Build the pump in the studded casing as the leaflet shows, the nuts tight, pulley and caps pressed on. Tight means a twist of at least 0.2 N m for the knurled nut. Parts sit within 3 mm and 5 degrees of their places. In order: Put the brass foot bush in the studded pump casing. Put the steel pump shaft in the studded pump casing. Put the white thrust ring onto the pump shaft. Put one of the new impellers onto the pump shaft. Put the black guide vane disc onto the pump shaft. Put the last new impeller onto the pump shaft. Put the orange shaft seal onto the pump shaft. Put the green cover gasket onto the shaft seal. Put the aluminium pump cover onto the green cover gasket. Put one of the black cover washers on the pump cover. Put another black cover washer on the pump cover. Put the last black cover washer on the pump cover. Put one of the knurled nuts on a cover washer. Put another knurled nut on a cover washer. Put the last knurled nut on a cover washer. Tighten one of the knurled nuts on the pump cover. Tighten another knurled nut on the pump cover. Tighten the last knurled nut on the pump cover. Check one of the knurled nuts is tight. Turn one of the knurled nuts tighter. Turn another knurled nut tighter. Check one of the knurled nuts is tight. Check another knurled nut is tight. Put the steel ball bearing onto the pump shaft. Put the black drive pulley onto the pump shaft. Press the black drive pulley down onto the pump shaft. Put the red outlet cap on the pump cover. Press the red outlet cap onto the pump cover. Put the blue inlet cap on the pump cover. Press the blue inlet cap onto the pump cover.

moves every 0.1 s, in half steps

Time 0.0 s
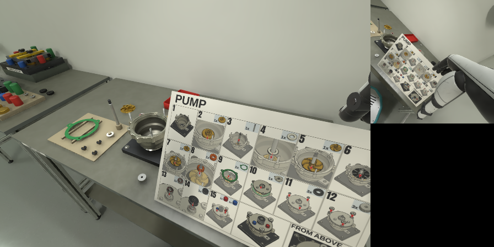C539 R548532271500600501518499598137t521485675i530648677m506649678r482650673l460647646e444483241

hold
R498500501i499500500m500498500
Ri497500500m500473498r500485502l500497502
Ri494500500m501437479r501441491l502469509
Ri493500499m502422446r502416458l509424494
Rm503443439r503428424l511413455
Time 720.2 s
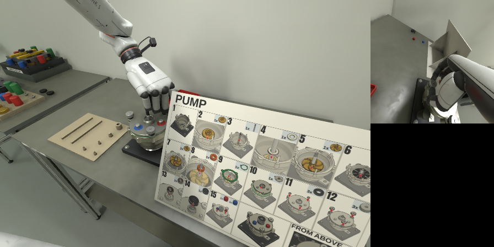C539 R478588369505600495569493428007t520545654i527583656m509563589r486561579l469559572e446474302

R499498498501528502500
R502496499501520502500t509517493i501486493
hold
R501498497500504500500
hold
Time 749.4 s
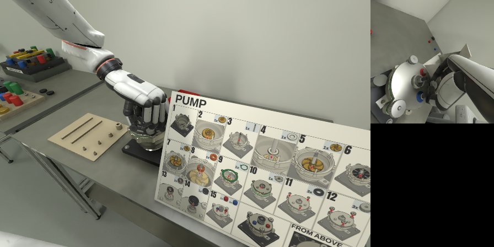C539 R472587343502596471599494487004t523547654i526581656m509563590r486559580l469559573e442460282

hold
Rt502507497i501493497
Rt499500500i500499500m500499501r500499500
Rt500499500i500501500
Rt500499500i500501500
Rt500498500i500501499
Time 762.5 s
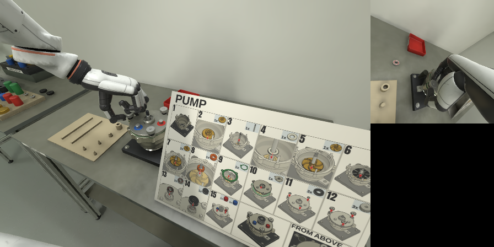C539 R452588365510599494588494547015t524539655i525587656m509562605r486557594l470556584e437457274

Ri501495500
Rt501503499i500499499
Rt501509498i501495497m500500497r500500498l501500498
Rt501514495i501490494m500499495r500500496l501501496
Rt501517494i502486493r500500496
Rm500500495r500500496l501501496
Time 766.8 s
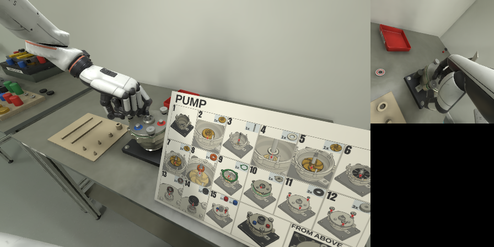C539 R451588364507599490600493506020t523536655i525595657m509561600r486558586l469557578e434462284

Rm500501505r501497505
Rl501499506
Rm500500502r500500503
Rr500501502l500500502
R501498497500498500500
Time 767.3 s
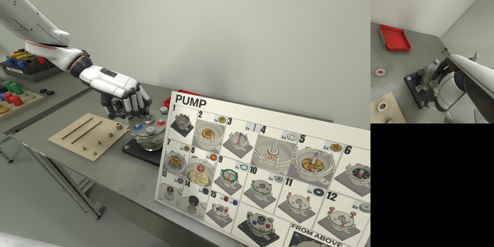C539 R451588364507599490600493506018t524539654i524595657m509562605r486556592l470555584e434462284

R501498497500492500500r499501502
R501498497500484500500
R501498497500476500500
R501498497500468500500r500501501
R503498496501464502500
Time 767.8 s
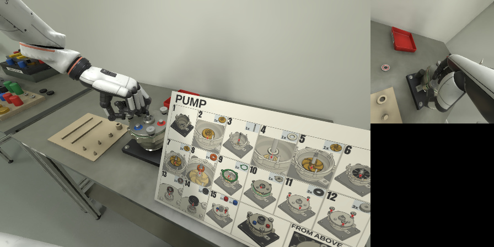C539 R452588364509599491597493524018t524539654i524595657m509562605r486557594l469556585e435460280

R504498498501464502500
R504496498502466499500
R502498499502466499500
R502498499501464502500
R502498499501464502500
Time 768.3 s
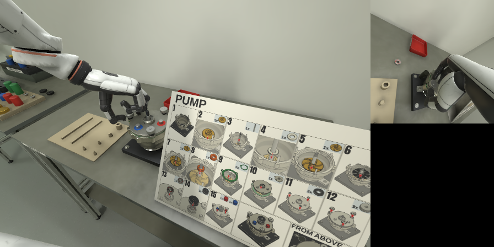C539 R452588365511599494583494555018t524539654i524595657m509562605r486557594l469556585e438456272

R501498497503466501500
R501498497502466499500
R502498499500466500500
R502498499501468502500
R502496499503472501500
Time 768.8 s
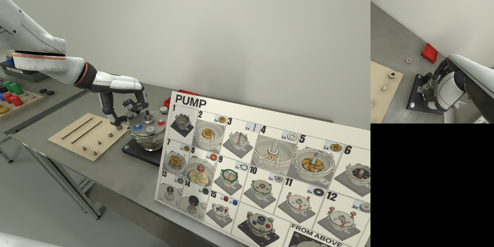C539 R452588365512599498560494580018t524539654i524595657m509562605r486557594l470556585e441453264

R502496499503480501500
R500498500501490502500
hold
hold
hold
Rt501505501i501494500
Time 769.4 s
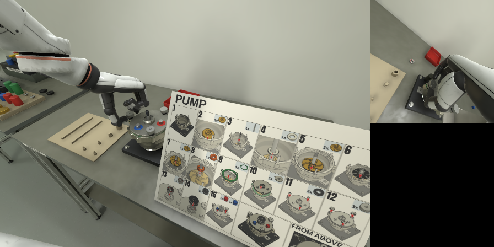C539 R452588366512599500553494585018t524539654i524595657m509562605r486557594l470556585e442453262

hold
hold
Rt500498500i500494500
R502498499
Ri500494500
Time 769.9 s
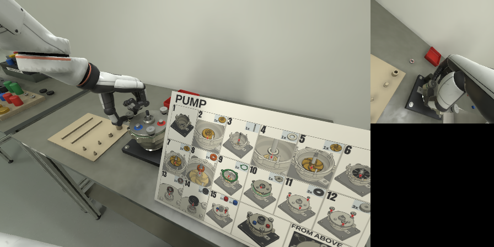C539 R452587366512599500553494585013t524540655i525586657m509562605r486557594l470556585e442453262

Rt500503499i500497498r500500499
Rt501510496i502492495m500500496r500500496l501500497
Rt501513495i502490493m500499495l501501496
Ri502490495r500500496
Rt501513496i502488495m500500495r500500496l501501496
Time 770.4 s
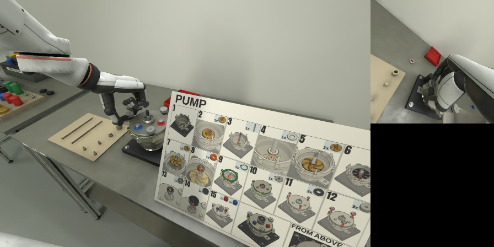C539 R452588366512599500553494585009t525543654i525584656m509561601r486557590l470557581e442453262

Rt501514495i502486494m500500495r500500496
R502496499500504500500t501516495i503485493r500501496l500501497
R501498497500510500500t501516494i503484492m500500496r500501496l500500497
R501498497500518500500m500500496r500501496l500500497
R501498497500528500500m500500496r500501496l500501497
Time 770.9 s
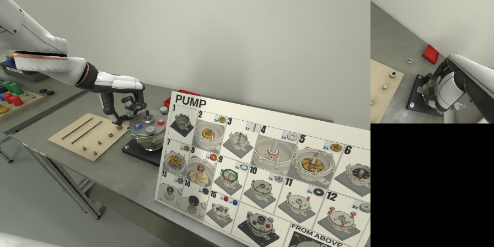C539 R452588365511599499562494578008t523543654i525584656m509561593r486558583l470557576e441453264

R501498497500532500500m500501496r500501496l500501497
R501498497500534500500
R501498497499530498500t504514494i502487493m500502498r499502498l500501498
R501498497499522498500t505510496i502491496m500502498r499502498
R501498497500514500500t505508497i501493497l500501498
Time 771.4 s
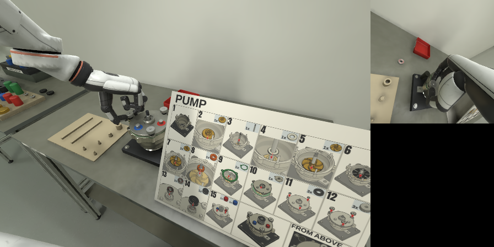C539 R452588365511599496580493560010t521543654i526584656m509564589r486560580l469559572e438455270

Rt506510496i502492496r500502499l500500499
Rt506512495i501490495
Rt506514495i502488495r500501500
R501498497500502500500t506515494i502487494
Rt507517493i503486493
hold
R501498497500504500500
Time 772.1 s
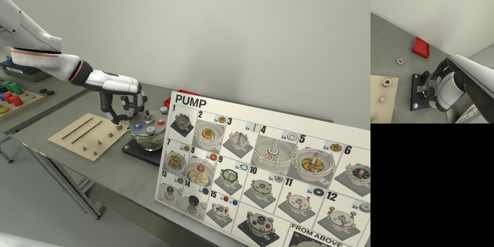C539 R452588365511599496581494558010t522543654i526584656m509564589r486562579l469559572e438455270

R501498497500512500500
R499498498500522500500
R499498498500530500500
R501498497500534500500
R501498497500536500500
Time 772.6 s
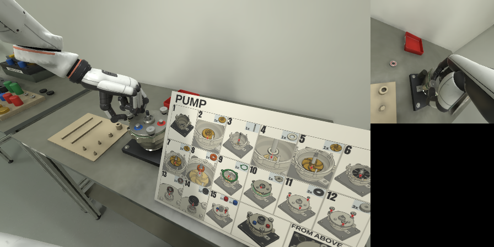C539 R452588364510599493592494538009t521543654i527584656m509564589r486562579l469559572e436457275

R499498498500532500500
R497496504500524500500
R497498504500514500500
R497498504500506500500
hold
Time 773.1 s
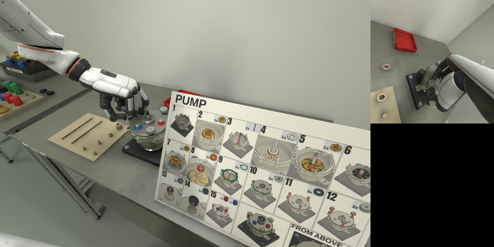C539 R452588363508599492597494523009t521544654i526584656m509564589r486562579l469559572e435459279

R500496504t509516494i502486494
hold
Rt504508497i500493497
Rt499500500i500499500
Rt500499500i500501500
R499498503t501499500i501501500
Rt501498499i500502499
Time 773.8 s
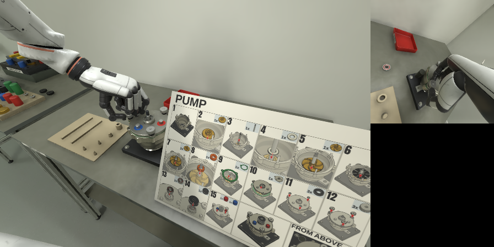C539 R452587364508599492597494523012t520542655i526586657m509564589r486562579l469559572e435460280

Rt501498499i500502499
Rt501494500i498508499m500498506r500498505l501498505
Rt502496501i498508500m500497510l500498504
Rt502499501m499498512r500497510l501497508
Rt502502500i499501500m499500509r500499506l501499505
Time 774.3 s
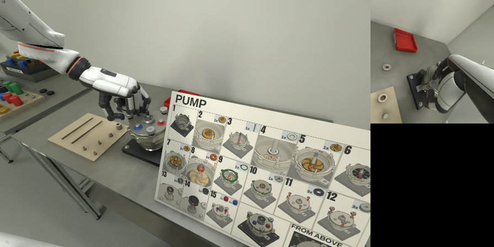C539 R451587364508599492597494523020t522537655i524595656m509561598r486559585l469557577e435460280

R502498499500496500500m500501507r500501505
R502500499500490500500t501501500r500500503l500500502
R501500497500480500500r500500503l500500502
R502498499500470500500l500500502
R502496499500466500500r500499502l500500503
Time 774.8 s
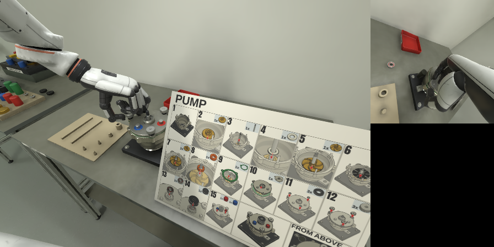C539 R452588365510599493593494537018t524539655i524594656m509562605r486559592l469556582e436458277

R502498499500466500500
R502498499502466499500l501500502
R502498499503464501500r500499501l501499501
R501498497501466502500
R501498497501466502500
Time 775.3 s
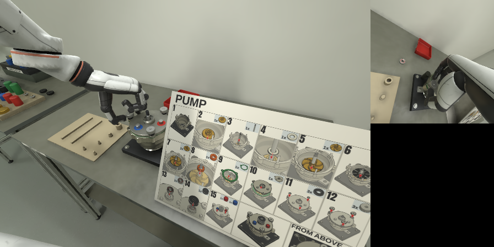C539 R452588365512599496575494566018t524539655i524594656m509562605r486557594l470555585e439455269

R501498497503470501500
R501498497502478499500
R501498497500484500500
hold
hold
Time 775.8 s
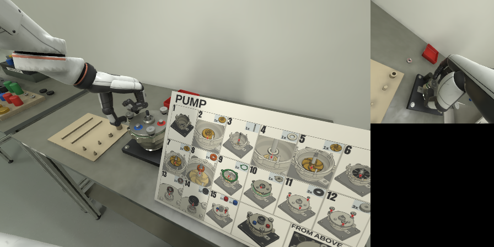C539 R452588365512599498561494579018t524539655i524594656m509562605r486557594l470555585e441453265

hold
Rt500505500i500496500
hold
Ri500496500
Rt500498500i500495500
Rt500497500
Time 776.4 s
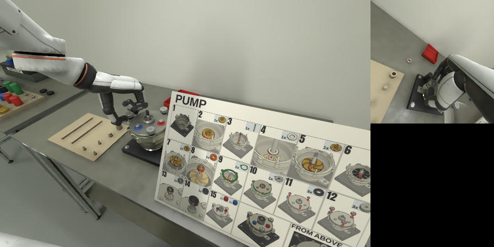C539 R452588365512599499561494579012t524542655i525590656m509562605r486557594l470555585e441453264

Ri500495501
Ri500495500
Rt500502500i500499500
Rt501507498i501496497m499500499r500500498l500501498
Rt502513496i502491495m500500496r500500496l500500496
Rt502517493i503485492m500500495r500500496l501500496
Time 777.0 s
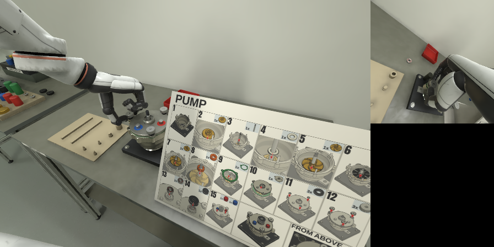C539 R452588365512599498561494579010t524543654i525586656m509562604r486557592l470556583e441453265

Rt502517493i503484492m500500495r500500496l501501496
Rt502517493i503483492m500500496r500500496l501501496
Rm500500496r500500496
R500496500500504500500m500500496r500501496l500501497
R500498500500510500500m500500496r500501496l500501497
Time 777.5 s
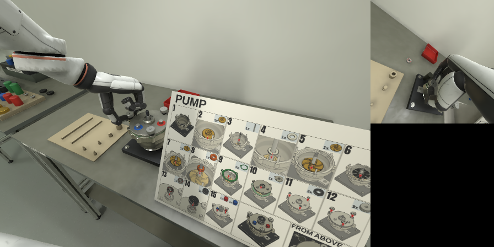C539 R452588365512599498562494578008t525544654i525585656m509562596r486557586l470557577e441453265

R500498500500520500500m500500496r500501496l500501497
R500498500500528500500t502517493m500500496r500501496l500501497
R500498500500532500500
R500498500500534500500m500501497r499502498l500501498
R500498500500532500500
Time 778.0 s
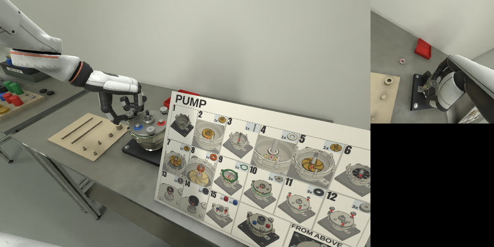C539 R452588365511599496580494560008t520544654i526584656m509562591r486559581l470558573e438455270

R502498499500526500500
R502498499500516500500t508518492m500501499r500502499l500501500
hold
hold
R502498499500510500500
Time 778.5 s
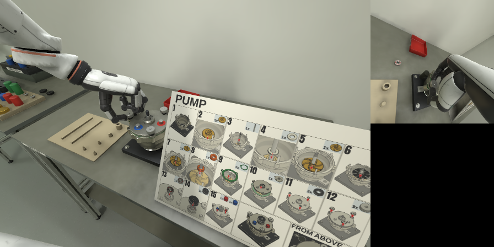C539 R451588365511599495586493551009t518544654i526584656m509564589r486561580l469560572e437457273

R502498499500516500500
R502498499500524500500t510518492i502485492
R502498499500530500500
R502498499498526501500
R504498494497520499500
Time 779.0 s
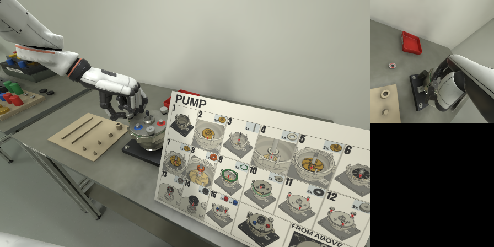C539 R451588366509599493594494533008t524545654i526583656m509564589r486561580l469560572e435459278

hold
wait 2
Rt502509497i501493497
Rt500500499i500499500
Rt500499500i500501500
Rt500499500i500501500
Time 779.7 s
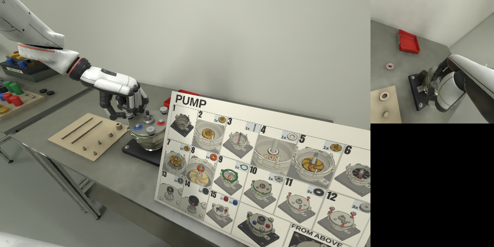C539 R451588366509599492596493529011t524542654i525585656m509564589r486561580l469560572e435460280

Rt500499500i500502500
Rt500498499i500502499
Rt500494500i499509499m500499506r500499502l501497503
Rt499493500i498510499m500499508r500497509l500498504
Rt500497501i499506501m500499508r500499507l501497508
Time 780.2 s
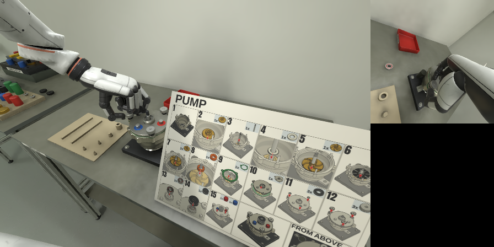C539 R451588365509599492596493528018t524538654i525591655m509563592r486560581l469558574e435460279

Rt500501501m500500509r500499504l500500505
Rm500499508r500500503l501499503
Rt500502500m500499507l500500502
Rr500500503l500500502
Rr500500503l500500502
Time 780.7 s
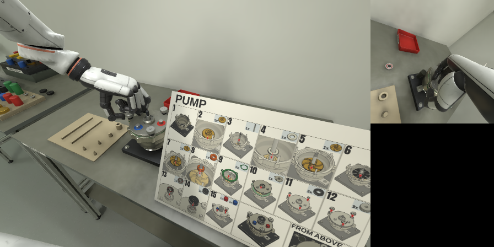C539 R451588365509599492596493528019t524538655i524595657m509561605r486558590l469557582e435459279

Rr500500503l501500502
R500492500l501500502
R500480500r500499502l501500502
R500466504503504501500l500499501
R505450513503510501500l500499501
R516452523503516501500
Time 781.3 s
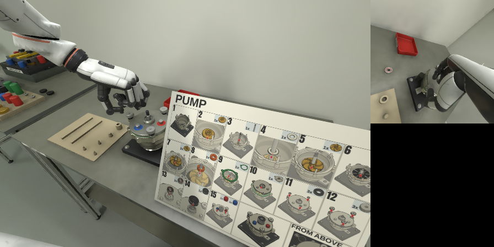C539 R451582366509599493596493526019t524538655i524595657m509561605r486557593l470556584e436458277

R531470529505522502500
R548486527505526502500
R559494519507528501500
R570498505507528501500
R576504490506528499500
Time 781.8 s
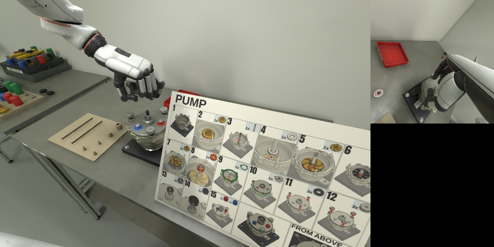C539 R464577373506600496600494500019t524538655i524595657m509561605r486557593l470555585e439461283

R573508485505526497500
R560512485505524497500
R545516488504520498500
R526520489502512499500
R510518493501506497500
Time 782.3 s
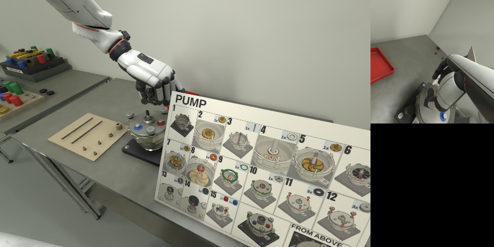C539 R479581370506600499598494480019t524538655i524595657m509561605r486557593l470555585e444462286

hold
hold
R501498497500500500500
hold
R503500496
R503502496
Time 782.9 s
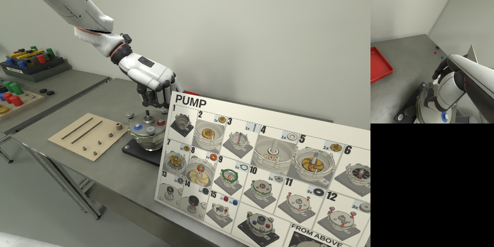C539 R479582370507600499598493479019t524538655i524595657m509561605r486557593l470555585e444463287

R501504497
R501506497
R501510497
R501514497
R501514497
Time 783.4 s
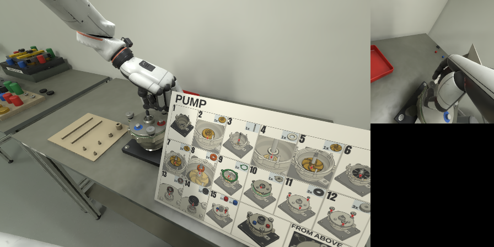C539 R479585370507600499598493479019t524538655i524595657m509561605r486557593l470555585e444464288

R501512497
R501510497
R501506497
R501502497
hold
hold
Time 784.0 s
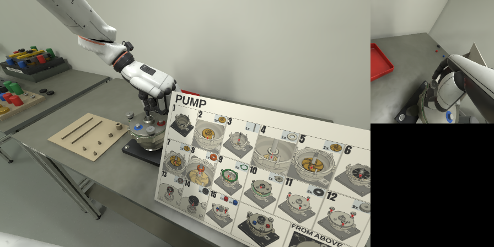C539 R479588370507600499598493479019t524538655i524595657m509561605r486557594l469555585e444464289

R501498497l501500500
hold
R500498496
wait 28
Rt500501500i500498500
Rt500505500i500495500
Ri500495500
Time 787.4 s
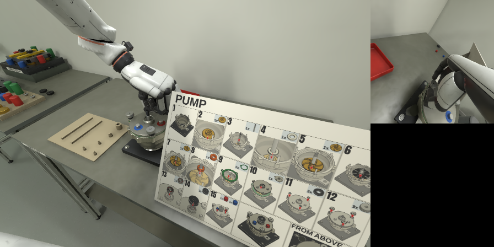C539 R479588369507600499598493479017t524540655i524593657m509561605r486557594l470555585e444464289

Ri500494500
Ri501494500
Rt500502500i501494500
Rt500503500i501494499
Rt500504500i500493499
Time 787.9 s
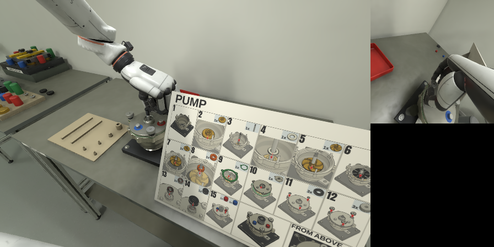C539 R479588369507600499598493479009t524543655i525586658m509561605r486557593l470555585e444464289

Rt500500499i500498498
Rt501507497i501492496m500500497r500500498l500500498
Rt502513494i503487493m500499495r500500496l501500496
Rt502516493i503484492r500500496
Ri503485492m500500495r500500496l501501496
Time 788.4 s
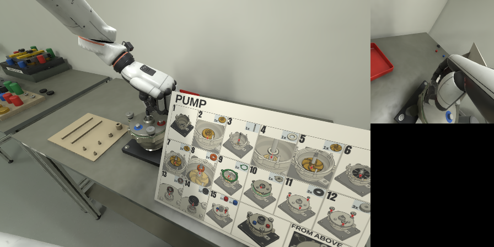C539 R479588369507600499598493479003t525547654i526581656m509561601r486557590l471555581e444464289

Rt502516494i503484492m500500495r500500496l501501496
Rr500500496
R499496498500504500500m500500496r500501496l500501497
R499498498500512500500t502516493i502483491m500500496r499501496l500500497
R500498500500522500500
